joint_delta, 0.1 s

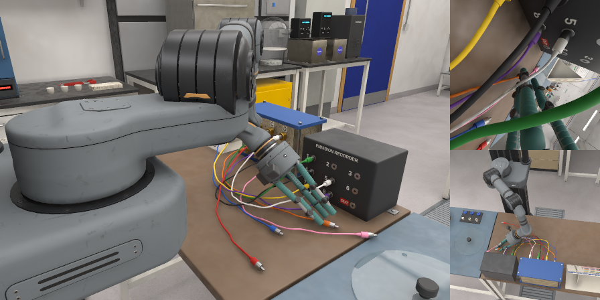R joints 6 -51 78 83 -75 69 -9, 584 53 31, 30 -71 -64, 92 4 39, 28. Torso joints 930. Base. Camera -1 -369 473, 53 76 -37, 82 -57 0

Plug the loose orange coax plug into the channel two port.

R496505517487498497504472 B500500500
